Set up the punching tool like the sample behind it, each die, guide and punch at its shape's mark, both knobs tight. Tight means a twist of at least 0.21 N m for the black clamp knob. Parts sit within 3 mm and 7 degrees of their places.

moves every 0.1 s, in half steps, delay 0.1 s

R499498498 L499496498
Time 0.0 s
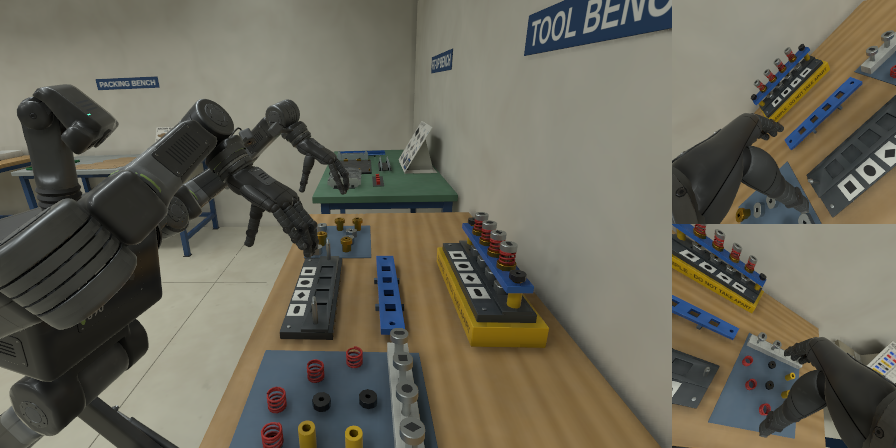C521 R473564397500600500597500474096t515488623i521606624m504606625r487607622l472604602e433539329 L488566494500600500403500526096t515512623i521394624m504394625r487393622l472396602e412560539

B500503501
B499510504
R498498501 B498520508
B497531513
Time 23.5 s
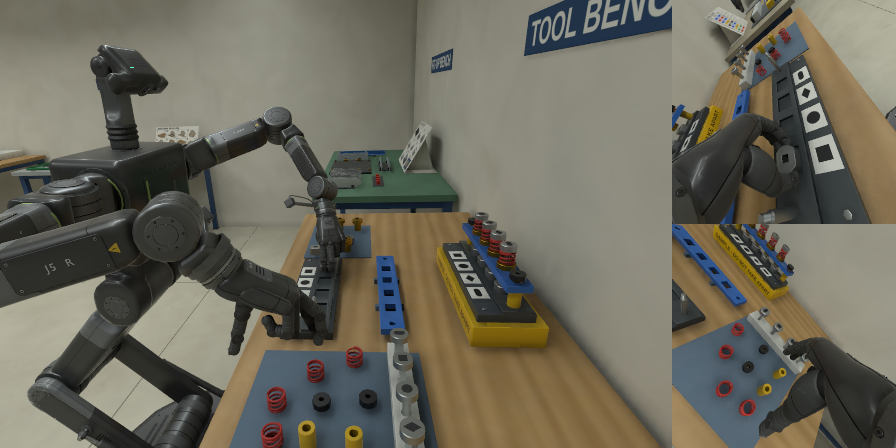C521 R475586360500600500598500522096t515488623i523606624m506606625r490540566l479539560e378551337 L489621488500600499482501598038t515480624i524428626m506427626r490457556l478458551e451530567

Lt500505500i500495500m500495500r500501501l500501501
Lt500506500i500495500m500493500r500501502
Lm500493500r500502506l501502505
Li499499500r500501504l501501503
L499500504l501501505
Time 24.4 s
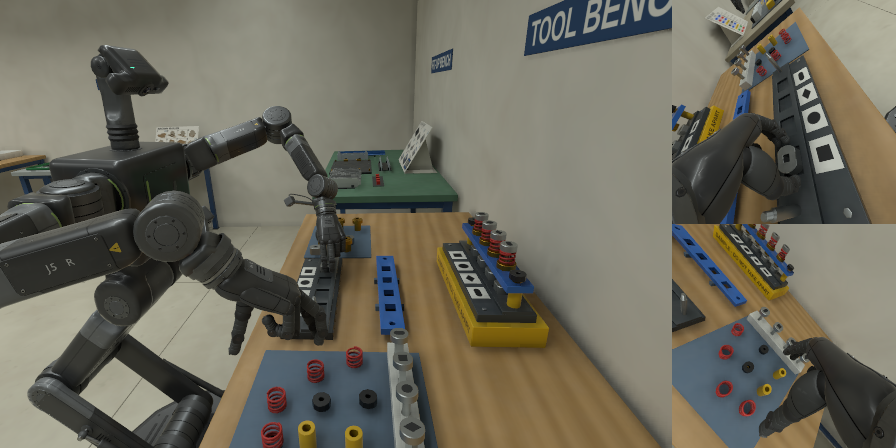C521 R475586360500600500598500522096t515488623i523606624m506606625r490540566l479539560e378551337 L488617488500600499482501598050t515486624i524423626m506418625r490461564l478461559e450528567

L498450502t500498500i500500499m500502500r500499502
L498460502t500497500i500501500m500502500
L498478502t500502500i500498500m500502500
L500490502m500502500
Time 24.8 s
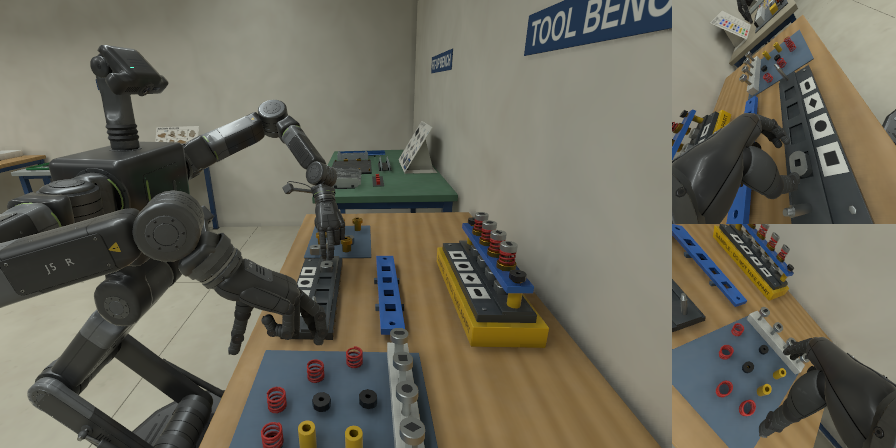C521 R475586360500600500598500522096t515488623i523606624m506606625r490540566l479539560e378551337 L488608489501600499482501598045t515482624i524424625m506421625r490460566l478461559e447524569

Li500499500
hold
hold
L498478502
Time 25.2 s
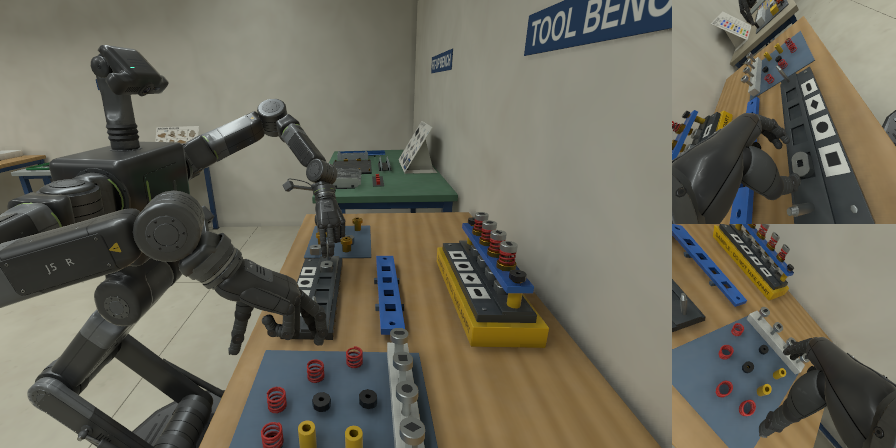C521 R475586360500600500598500522096t515488623i523606624m506606625r490540566l479539560e378551337 L489608489500600499482501598046t515484624i524423625m506423625r490460566l478461559e447524569

L498458502502498500500
L498438500e483478510
L496436501e486490514
L498446502
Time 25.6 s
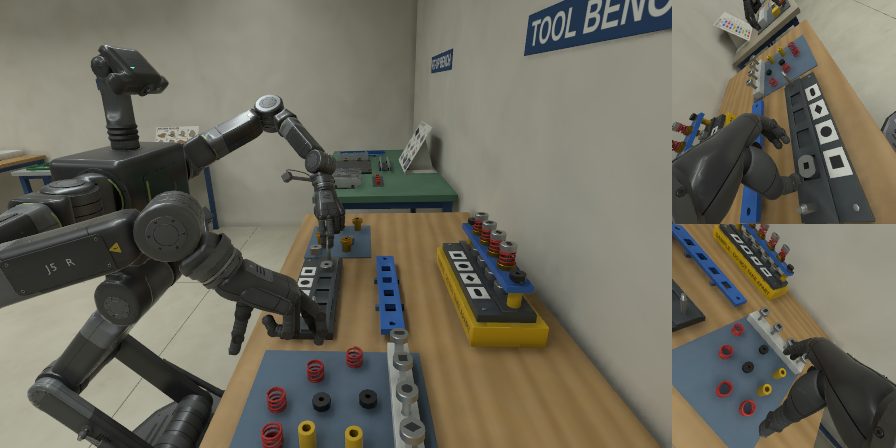C521 R475586360500600500598500522096t515488623i523606624m506606625r490540566l479539560e378552337 L488598488500600500481500598046t515484624i524423625m506423625r490460566l478461559e445520570

L501462504
L500482502
hold
hold
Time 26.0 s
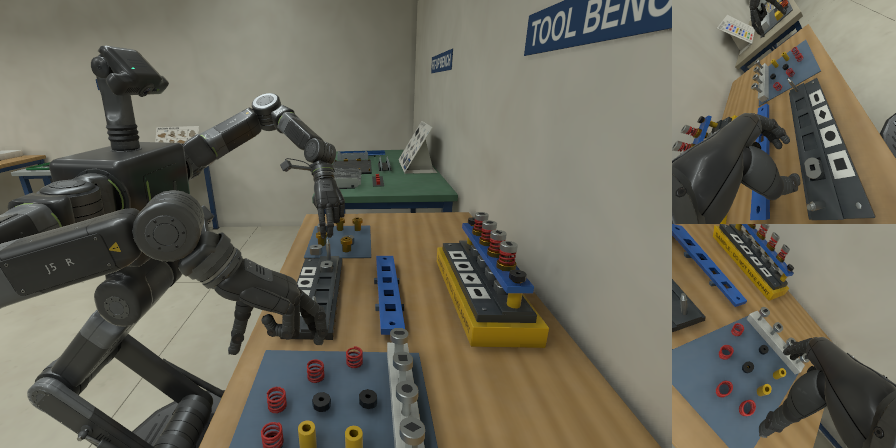C521 R475586360500600500598500522096t515488623i523606624m506606625r490540566l479539560e378552337 L488594488500600500481500598046t515484624i524423625m506423625r490460566l478461559e444519571

L498498502
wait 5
L499498504
L501496510
L505494520502498498500
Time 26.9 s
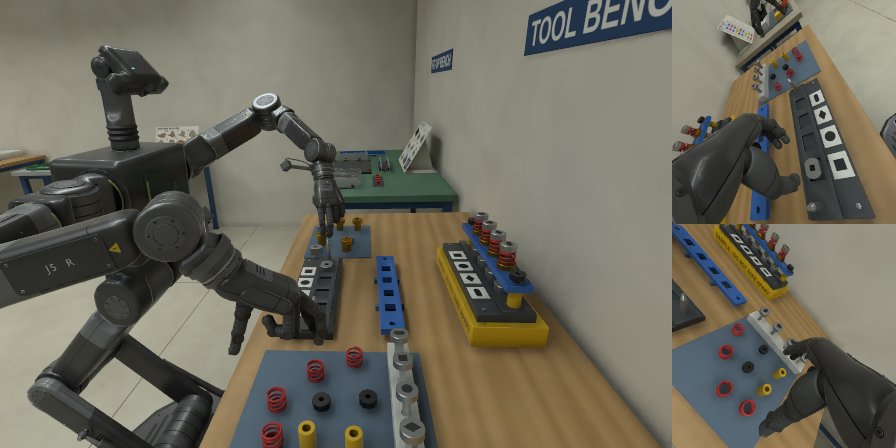C521 R475586360500600500598500522096t515488623i523606624m506606625r490540566l479539560e378552337 L489593489500600500481500598046t515484624i524423625m506423625r490460566l478461559e444519572

L512490529503496496500
L515486540505496495500e483482510
L521482554507494493500
L523476568509490493500
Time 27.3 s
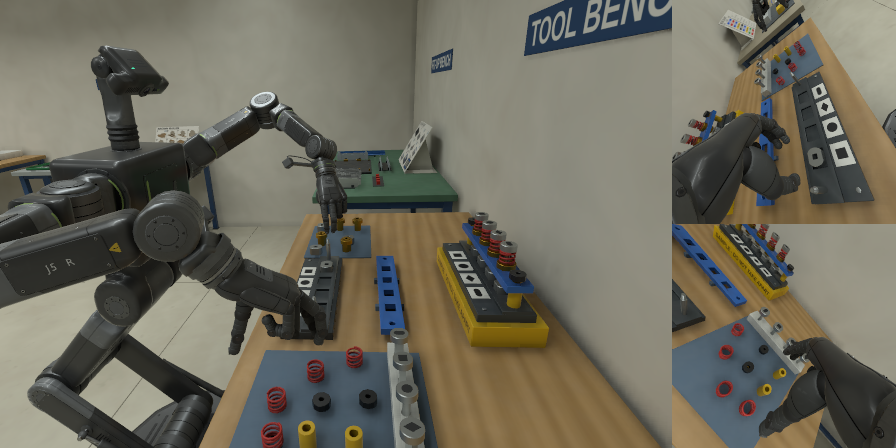C521 R475586360500600500598500522096t515488623i523606624m506606625r490540566l479539560e378551337 L492591496504600504478497598046t515484624i524423625m506423625r490460566l478461559e440517574

L525472579511488490500e465474523
L526466591513488490500e459468522
L525462600513486490500e453470526
L523460610513484490500e448474531
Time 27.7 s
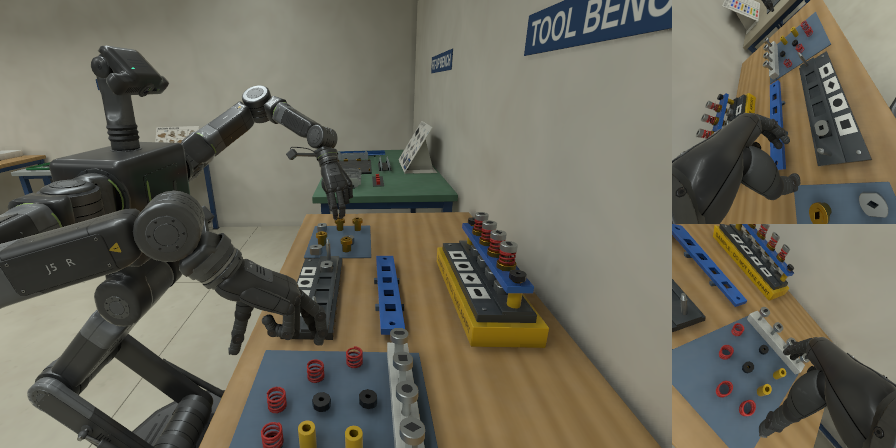C521 R475586360500600500598500522096t515488623i523606624m506606625r490540566l479539560e378552337 L497585513509599512469492595046t515484624i524423625m506423625r490460566l478461559e433512579

L518456619513482490500e442476534
L511454628513480490500e438478535
L504452633511480490500e432482537
L496454636509480491500e428488538
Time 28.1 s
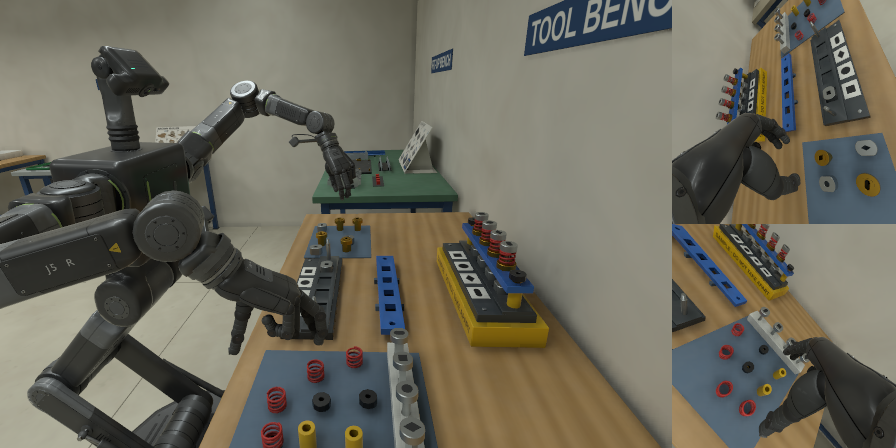C521 R475586360500600500598500522096t515488623i523606624m506606625r490540566l479539560e378552337 L500576538514597521456487589046t515484624i524423625m506423625r490460566l478461559e420508587

L486458639507478493500e426494538
L478462638505478495500e424502538
L469468633503478496500e426510538
L461478630502478498500e426518538
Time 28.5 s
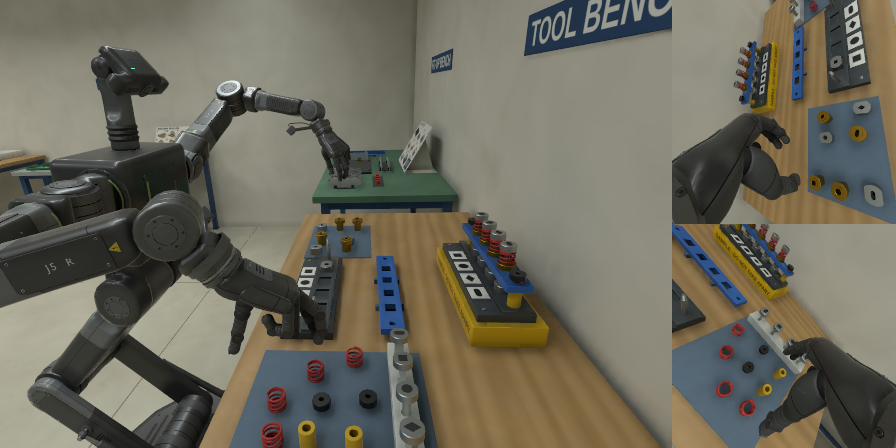C521 R475586360500600500598500522096t515488623i523606624m506606625r490540566l479539560e378552337 L497569565515595526443487581046t515484624i524423625m506423625r490460566l478461559e405509595

L456488623498480498500e428526538
L450500612496484501500e434534535
L449512600494486503500e440542534
L451522587492488503500e448548531
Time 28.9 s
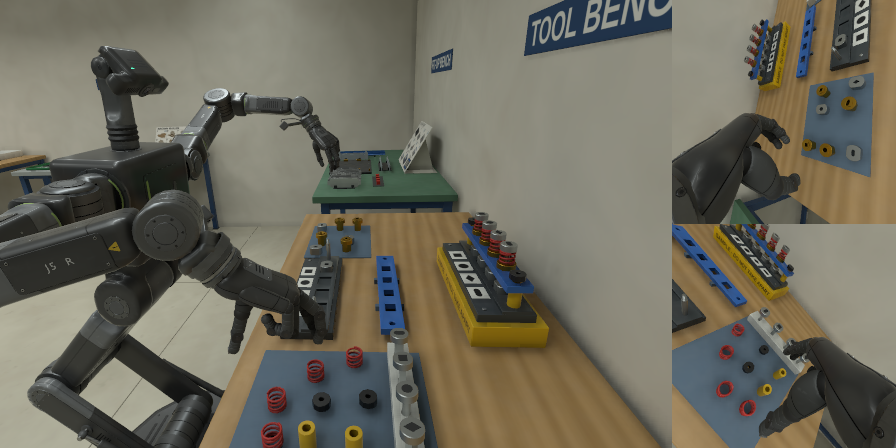C521 R475586360500600500598500522096t515488623i523606624m506606625r490540566l479539560e378552337 L487569587512596524434490574046t515484624i524423625m506423625r490460566l478461559e391516602

L455530571488492504500e455552528
L457540556487496506500e463558525
L463546539487498506500e475560522
L471550526487502506500e485564520
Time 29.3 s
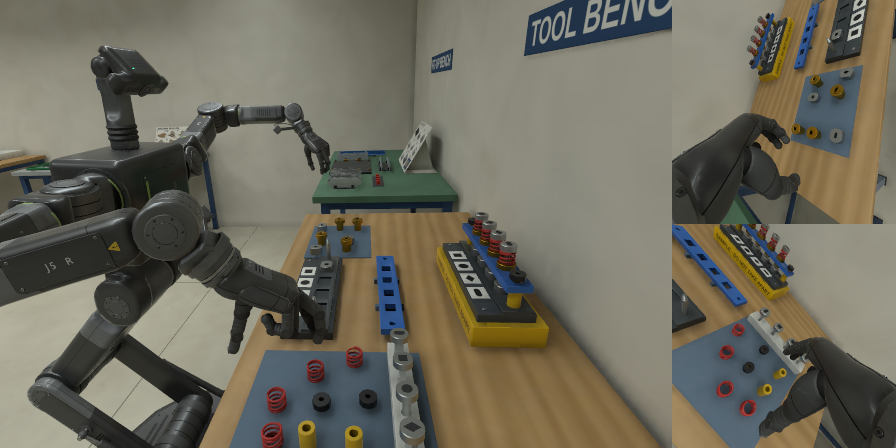C521 R474586360500600500598500522096t515488623i523606624m506606625r490540566l479539560e378552337 L478576599509598516431495573046t515484624i524423625m506423625r490460566l478461559e384527608

L480550513487506506500e492564517
L486550500489510506500e502560514
L492550489489512508500e512560511
L499544480491514507500e519556508
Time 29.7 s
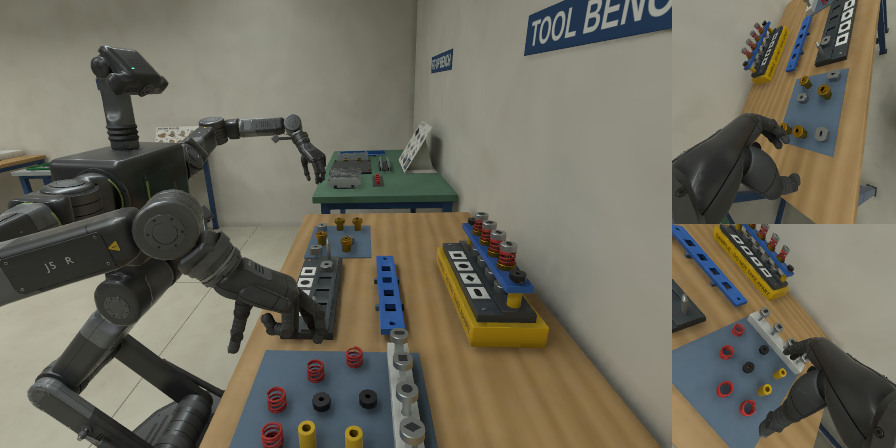C521 R474586360500600500598500522096t515488623i523606624m506606625r490540566l479539560e378552337 L475586600507600507436499577046t515484624i524423625m506423625r490460566l478461559e383539611

L505540475491516505500e523550505
L508536469493516505500e523542503
L510530466493518505500e529536502
L512524466495518505500e532530498
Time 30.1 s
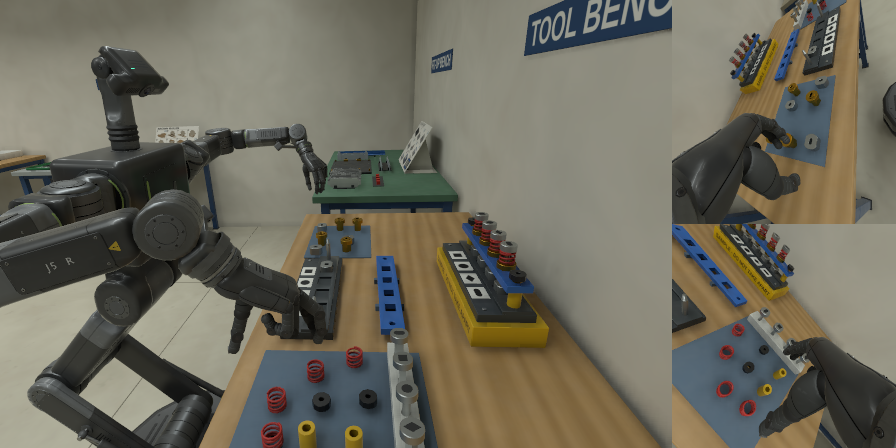C521 R475585360500600500598500522096t515488623i523606624m506606625r490540566l479539560e378552337 L476594594503600500445502583046t515484624i524423625m506423625r490460566l478461559e388548611

L514518466496518503500
L514512468498518502500
L514508468500518502500
L514506472500516502500
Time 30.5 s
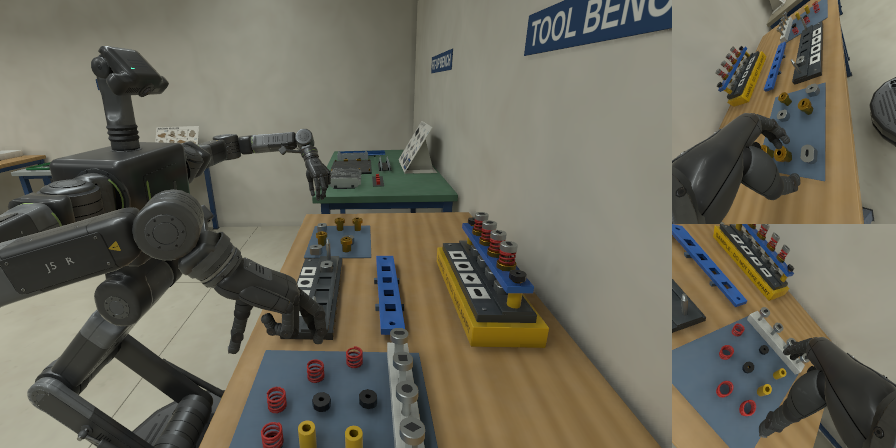C521 R475586360500600500598500522096t515488623i523606624m506606625r490540566l479539560e378552337 L479597587501600498456502590046t515484624i524423625m506423625r490460566l478461559e395553611

L513504474500514500500e526510497
L511502478500514500500e522500497
Re500496498 L510498481502512500500e520492495
L508500483502510502500e520498497
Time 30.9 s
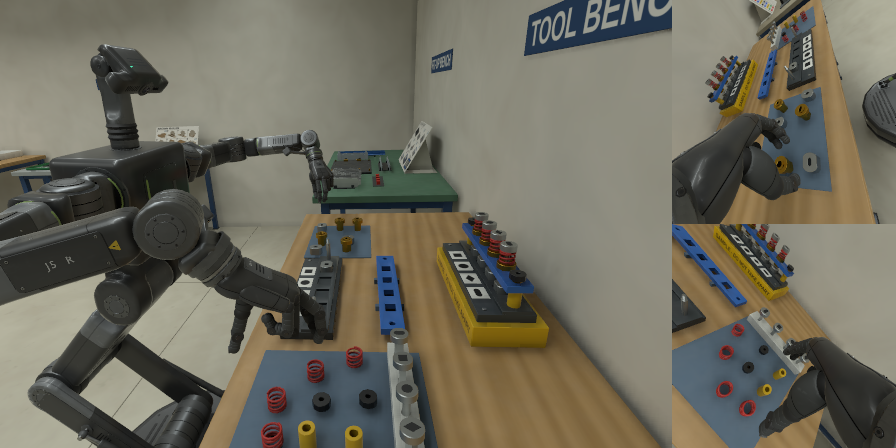C521 R475586360500600500598500522096t515488623i523606624m506606625r490540566l479539560e377551337 L481598583501600499464502593046t515484624i524423625m506423625r490460566l478461559e399554609

L506498487502506502500e514498498
L503498492502504502500
L501496496500504500500
L500500498500502500500
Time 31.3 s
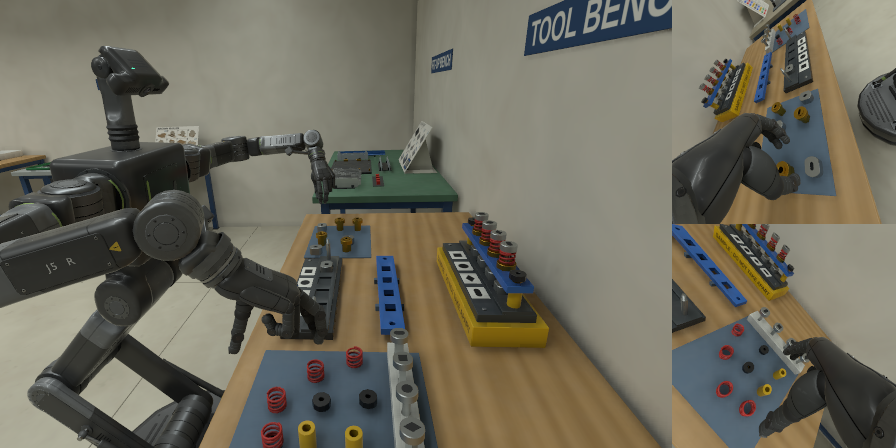C521 R475586360500600500598500522096t515488623i523606624m506606625r490540566l479539560e378552337 L482598581500600500468500595046t515484624i524423625m506423625r490460566l478461559e402554609

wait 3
L500498500
hold
L502498498
hold
hold
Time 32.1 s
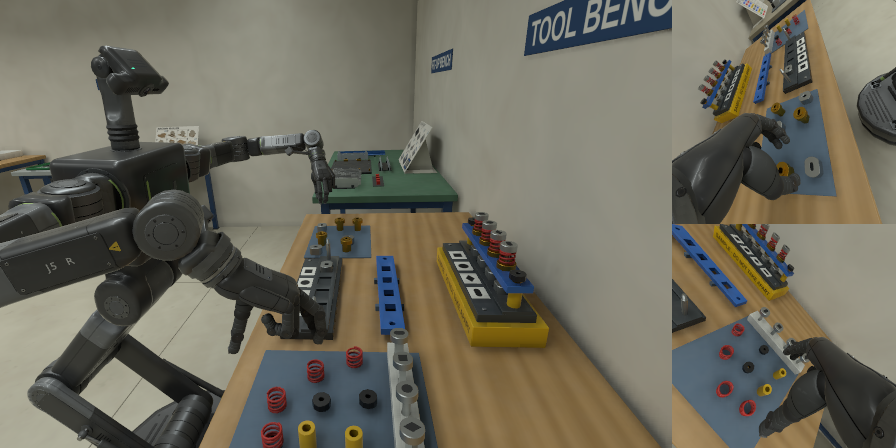C521 R475586360500600500598500522096t515488623i523606624m506606625r490540566l479539560e378552337 L482598581500600500468500595046t515484624i524423625m506423625r490460566l478461559e402554609

hold
L500516500t500504500i500496500m500496500
L500536500
L500556500
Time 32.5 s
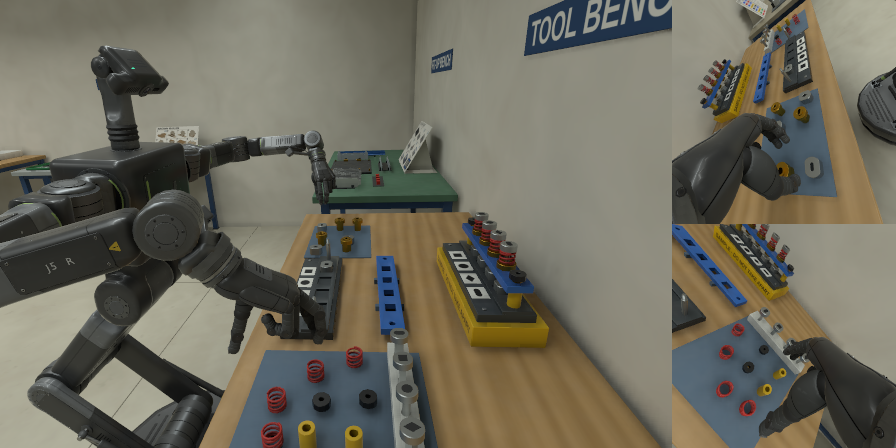C521 R475586360500600500598500522096t515488623i523606624m506606625r490540566l479539560e378552337 L482601581500600500468500595052t515487624i524420625m506420625r490460566l478461559e402554609

L500560498
L500554498
L500538498
L500520500
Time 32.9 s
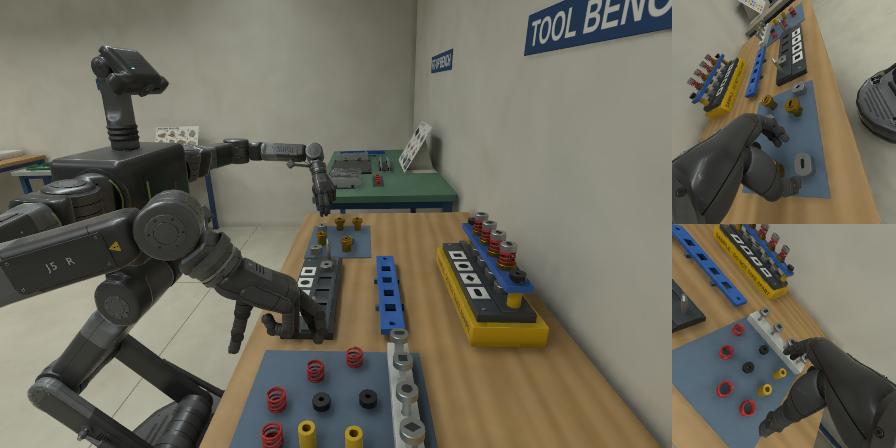C521 R475586360500600500598500522096t515488623i523606624m506606625r490540566l479539560e378552337 L482612581500600500468500595054t515488624i524419625m506419625r490460566l478461559e402556609

hold
hold
hold
L498510500
L498524500
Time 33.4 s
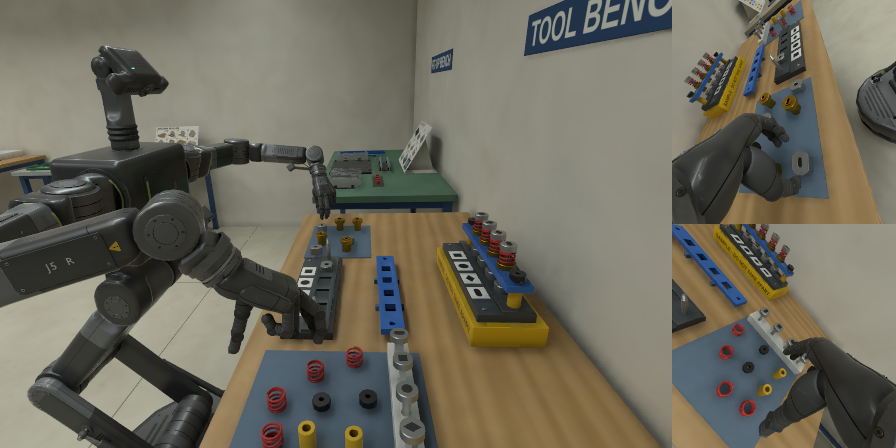C521 R475586360500600500598500522096t515488623i523606624m506606625r490540566l479539560e378552337 L482613581500600500468500595054t515488624i524419625m506419625r490460566l478461559e402556609

L498538500
L500542500
L500540500
L500534500
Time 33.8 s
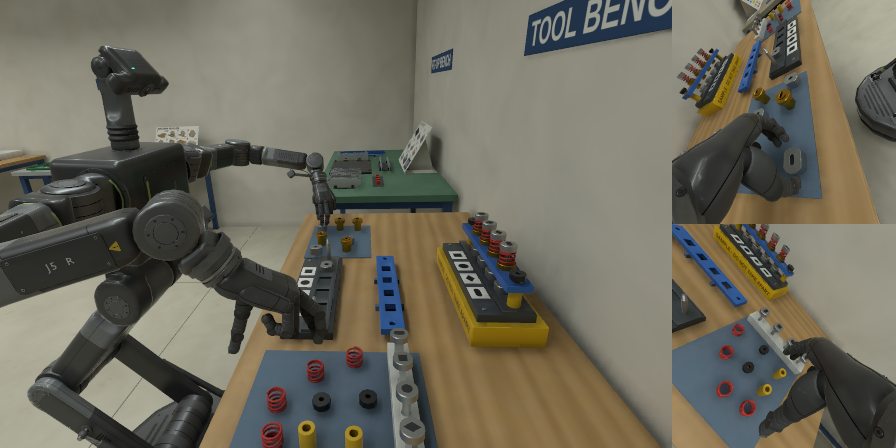C521 R475586360500600500598500522096t515488623i523606624m506606625r490540566l479539560e378552337 L482621581500600500468500595054t515488624i524419625m506419625r490460566l478461559e403558608

L500522500
L500512500
L500504498
hold
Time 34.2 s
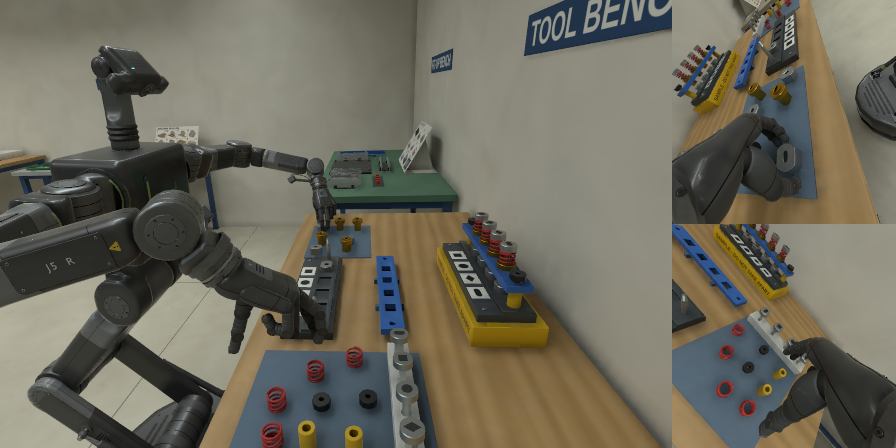C521 R475586360500600500598500522096t515488623i523606624m506606625r490540566l479539560e378552337 L482625581500600500468500595054t515488624i524419625m506419625r490460566l478461559e404559608

hold
hold
Lt500493500i500506500m500505500
Lt500488500i500511500m500511500
Lt500488500i500512500m500512500
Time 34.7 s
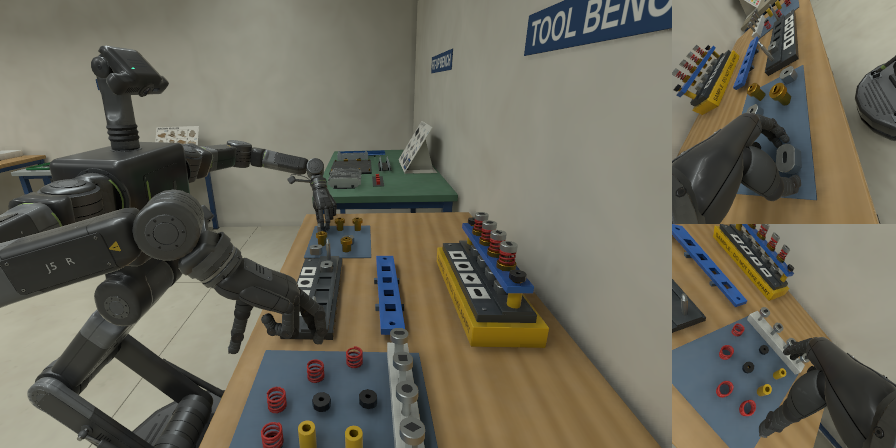C521 R475586360500600500598500522096t515488623i523606624m506606625r490540566l479539560e378552337 L482625581500600500468500595042t515482624i524425625m506424625r490460566l478461559e404559608

Lt500490500i500511500m500512500
Lt500496499i500501500m500502499
Lt502482495i499506498m500506497r500500498l501500498
L500500502t503469490i498512496m499511494r500500497
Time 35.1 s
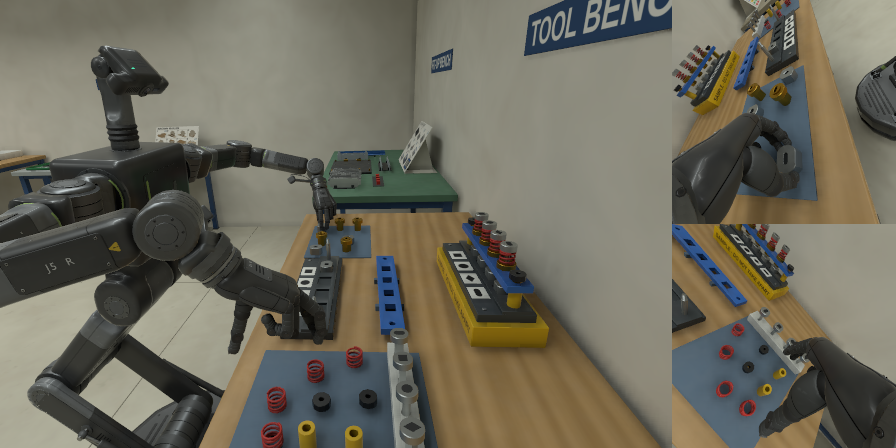C521 R475586360500600500598500522096t515488623i523606624m506606625r490540566l479539560e378552337 L482625581500600500468500595036t515479624i524428625m506428625r490460565l479461559e404559608

Lt503468489i498515496m499514494r500500497l501500497
Lt503468489i498518495m499517494r500500497
Lr500500497l501500497
Lt503468489r500500497
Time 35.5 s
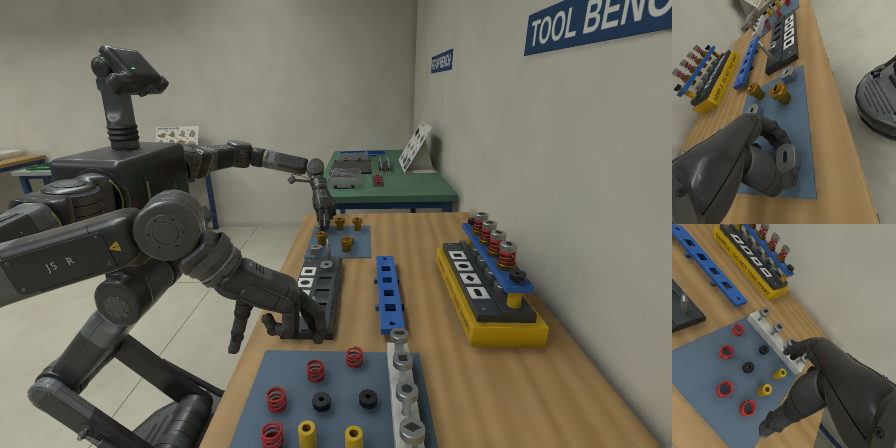C521 R475586360500600500598500522096t515488623i523606624m506606625r490540566l479539560e378552337 L482625581500600500468500595034t515477624i524428625m505429625r490460561l479461556e404559608

L500494500r500500497l500500498
L500486498r500499497l500500498
L500474498
L500460498r500499498l500499498
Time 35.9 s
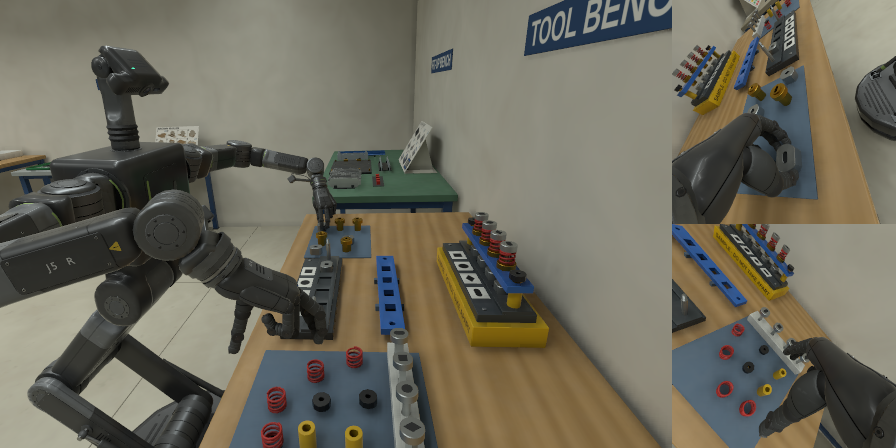C521 R475586360500600500598500522096t515488623i523606624m506606625r490540566l479539560e378552337 L482623580500600500468500595034t515477624i524428625m505429625r490459558l479461553e403558608

L500444500
L500442500
L498452500r499499499l500499499
L498468500
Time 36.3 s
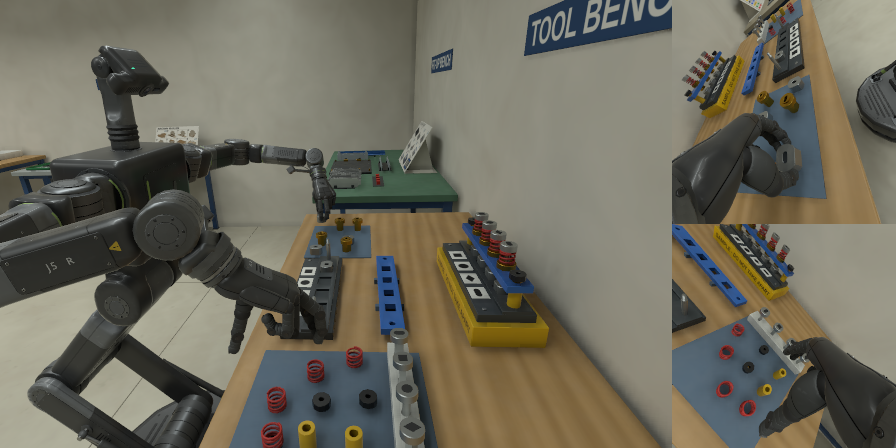C521 R475586360500600500598500522096t515488623i523606624m506606625r490540566l479539560e378552337 L482613581500600500468500595034t515477624i524428625m505429625r490459557l478460551e402556609

L500482500
Lt502467489r500498499l500499500
hold
hold
